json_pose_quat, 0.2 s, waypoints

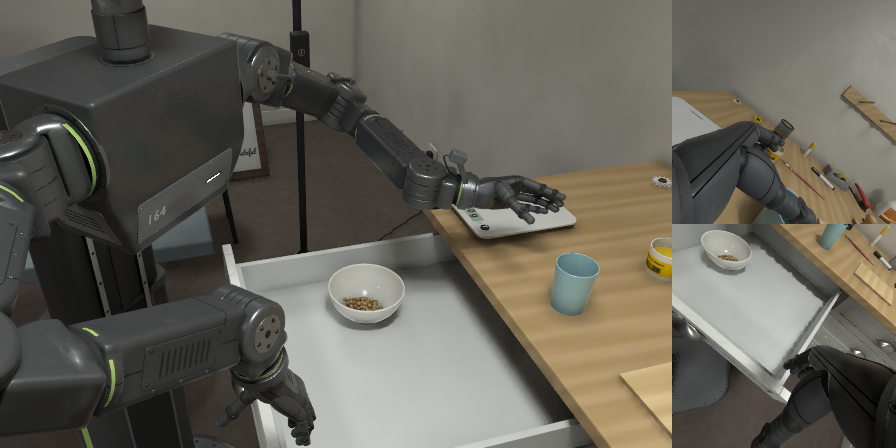R 332 -142 195, -36 -24 -90, 61 67 -42, 81, tips 13 -11 103, 17 87 105, 4 89 105, -11 90 102, -24 88 86. L 541 379 298, 95 -28 -14, -28 -96 0, 81, tips 13 8 104, 18 -86 105, 3 -87 105, -11 -86 102, -23 -84 88. Camera 676 -564 848, -41 73 -55, 87 49 0
{"right": {"position": [0.332, -0.142, 0.195], "rotation": [0.124, -0.364, -0.904, 0.185], "gripper": 0.081, "thumb": [0.013, -0.011, 0.103], "index": [0.017, 0.087, 0.105], "middle": [0.004, 0.089, 0.105], "ring": [-0.011, 0.090, 0.102], "little": [-0.024, 0.088, 0.086]}, "left": {"position": [0.541, 0.379, 0.298], "rotation": [0.094, 0.749, -0.108, 0.647], "gripper": 0.081, "thumb": [0.013, 0.008, 0.104], "index": [0.018, -0.086, 0.105], "middle": [0.003, -0.087, 0.105], "ring": [-0.011, -0.086, 0.102], "little": [-0.023, -0.084, 0.088]}}

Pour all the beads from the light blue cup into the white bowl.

{"right": {"position": [0.333, -0.142, 0.195], "thumb": [0.013, -0.010, 0.103], "index": [0.017, 0.088, 0.104], "middle": [0.004, 0.089, 0.106]}, "left": {"position": [0.538, 0.380, 0.302], "rotation": [0.094, 0.748, -0.108, 0.648], "thumb": [0.013, 0.008, 0.105], "index": [0.017, -0.086, 0.106], "little": [-0.023, -0.086, 0.088]}}
